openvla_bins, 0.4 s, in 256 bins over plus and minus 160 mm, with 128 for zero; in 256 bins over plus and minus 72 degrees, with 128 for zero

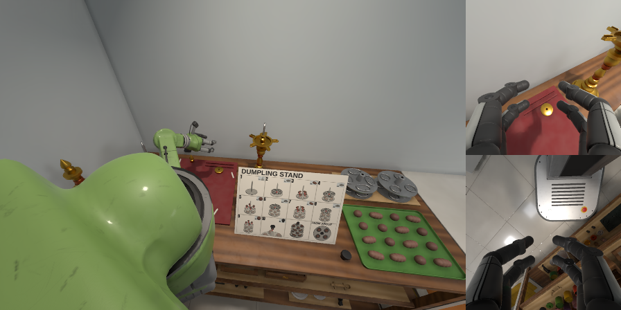R 237 707 481, 0 74 67, -64 -51 57, 29, tips 18 -23 147, 18 23 146, -18 23 146, -18 -23 147. L -121 -59 891, 52 -1 85, 78 42 -47, 46, tips 19 31 147, 18 -31 147, -18 -31 147, -18 31 147. Base. Head 50 42. Camera 1589, 0 -74 -67

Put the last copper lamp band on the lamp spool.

128 128 128 128 128 128 59 128 128 128 128 128 128 128 128 128 128 128 128 62 160 172 129 102 102 93 128 128 128 128 128 128 128 128 128 128 128 128 128 128 128 128 128
